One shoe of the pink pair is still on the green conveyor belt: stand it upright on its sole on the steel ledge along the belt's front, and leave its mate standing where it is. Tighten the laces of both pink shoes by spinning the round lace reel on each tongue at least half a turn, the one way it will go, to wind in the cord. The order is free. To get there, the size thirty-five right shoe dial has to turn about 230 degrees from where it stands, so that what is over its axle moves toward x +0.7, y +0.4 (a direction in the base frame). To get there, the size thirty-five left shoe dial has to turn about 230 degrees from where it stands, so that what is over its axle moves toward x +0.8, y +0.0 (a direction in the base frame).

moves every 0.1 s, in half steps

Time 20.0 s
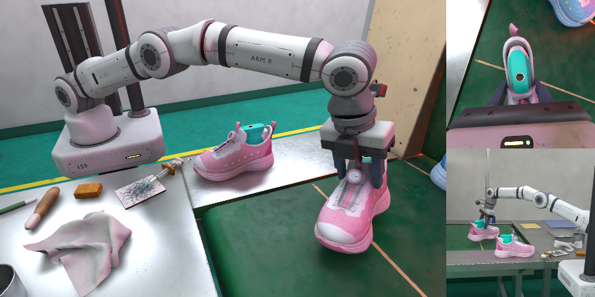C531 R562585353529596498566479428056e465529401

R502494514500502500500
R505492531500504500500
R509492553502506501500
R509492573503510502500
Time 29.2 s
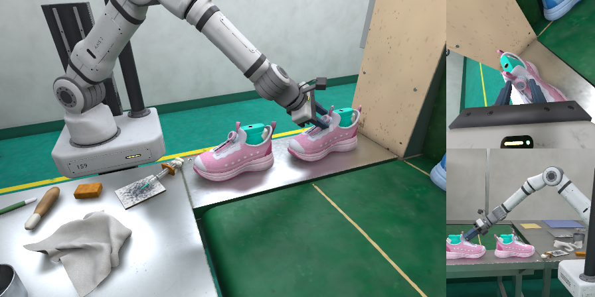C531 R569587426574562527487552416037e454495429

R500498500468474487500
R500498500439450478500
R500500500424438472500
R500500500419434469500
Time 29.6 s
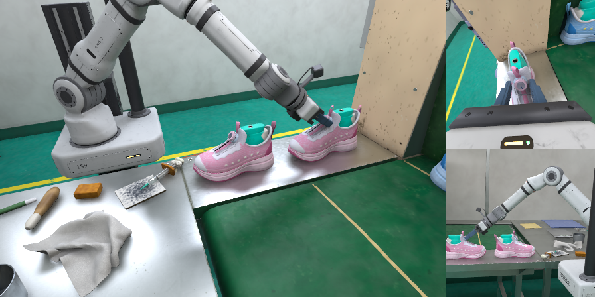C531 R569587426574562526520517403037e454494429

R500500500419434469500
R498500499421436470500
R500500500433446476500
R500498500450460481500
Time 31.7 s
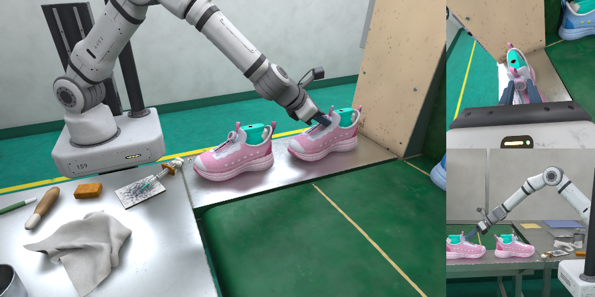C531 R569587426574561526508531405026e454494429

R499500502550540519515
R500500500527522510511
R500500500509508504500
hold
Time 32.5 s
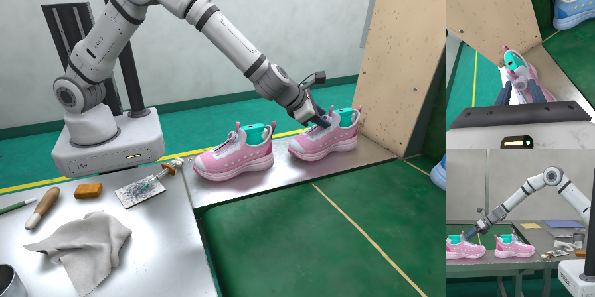C531 R569587426574561527501539408037e454494429

R500500500419436469500
R500500500419434469500
R499498502421436470500
R500500500433446476500
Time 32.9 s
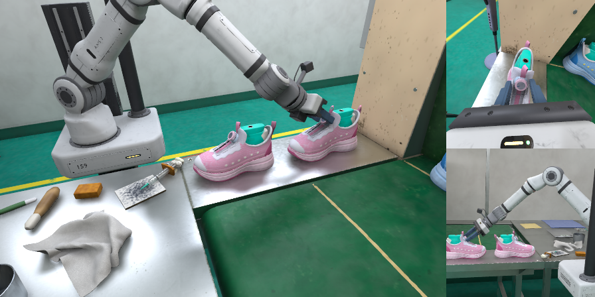C531 R569587425575560526552469420037e454494429

R500500500450460481500
R500500500473478490500
hold
hold
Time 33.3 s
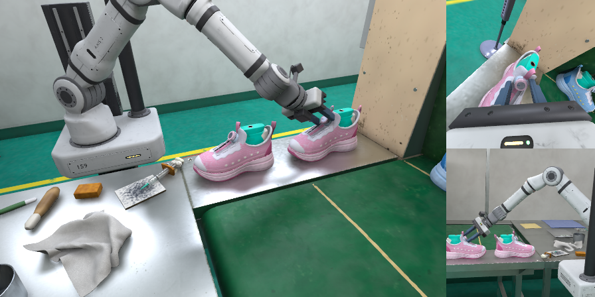C531 R569587425575560526562448441037e454495429

R500498500500500500478
hold
hold
hold
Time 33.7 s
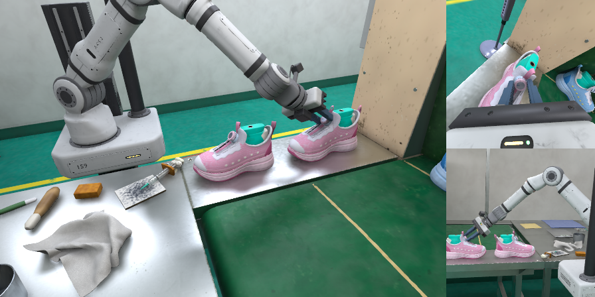C531 R569587425575560526562448441027e454494429

R499500502506504502500
R499500502532526511500
R499500502561550522500
R499500502576562528500
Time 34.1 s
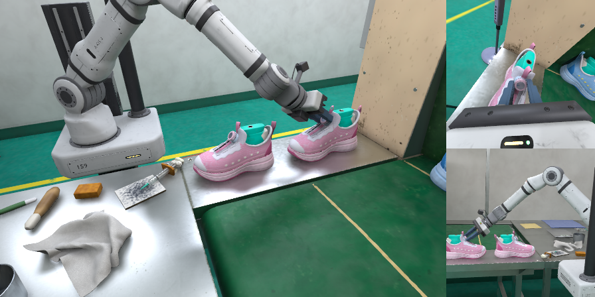C531 R569587425575561525552469421026e454494429

R499500502581564531500
R499500502584566531500
R499500502581564531500
R499500502567552526500
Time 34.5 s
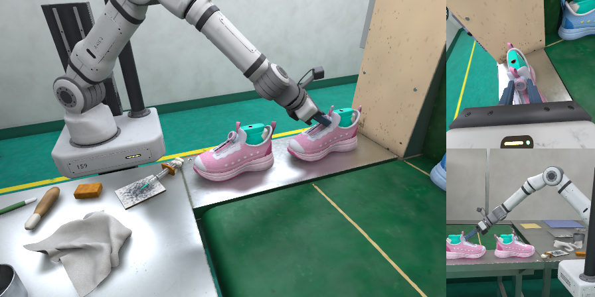C531 R569587426575561526514524404026e454494429

R499500502550540519514
R499500502527522510511
R500500500509508504500
R500500500
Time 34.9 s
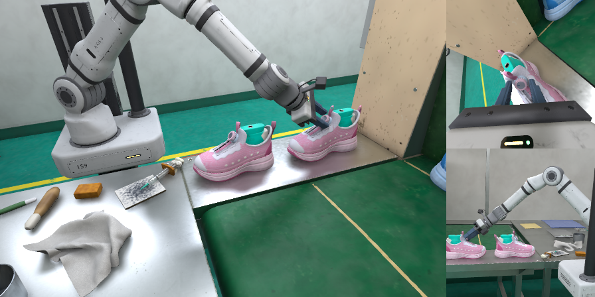C531 R569587426574562527486553416037e454494429

hold
hold
hold
R492494497500500500504
R485484494500500500540
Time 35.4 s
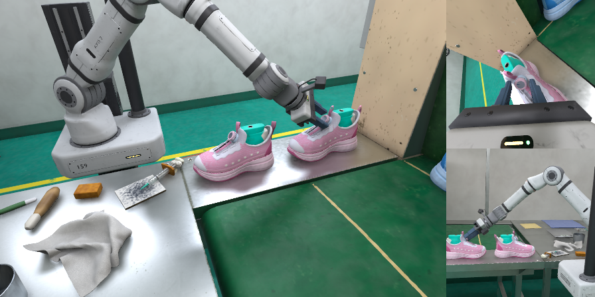C531 R568586426574562527486553416037e454494429

R471468489500500500540
R462456485500500500540
R456438483500500500532
R456426483
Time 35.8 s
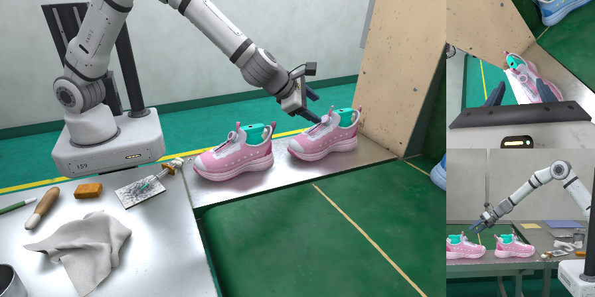C531 R559575423574562527486552416070e446486429

R465428490
R476438492
R486454495
R492470497
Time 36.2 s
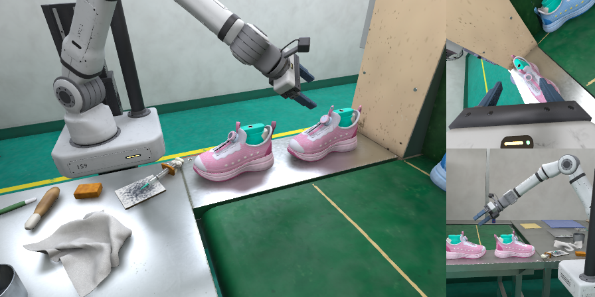C531 R554563421574562527486552416080e436479431

R498484499
hold
hold
hold
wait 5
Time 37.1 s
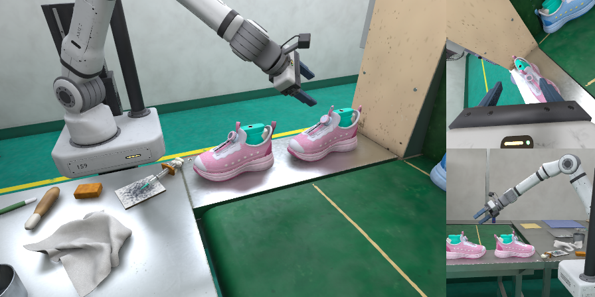C531 R555562421574562527486552416080e435479431

hold
hold
hold
hold
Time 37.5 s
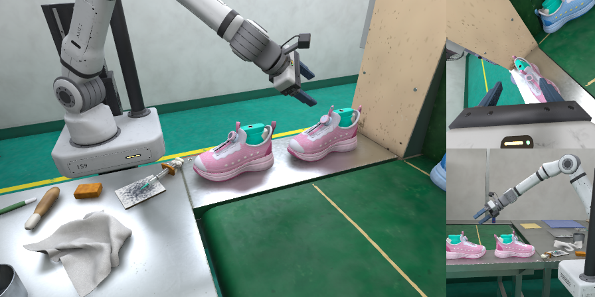C531 R555562421574562527486552416080e435479431

hold
hold
hold
hold
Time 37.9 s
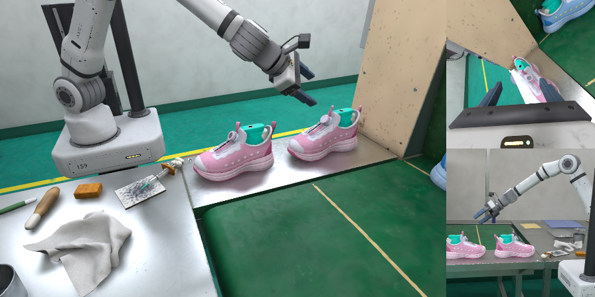C531 R555562421574562527486552416080e435479431

done
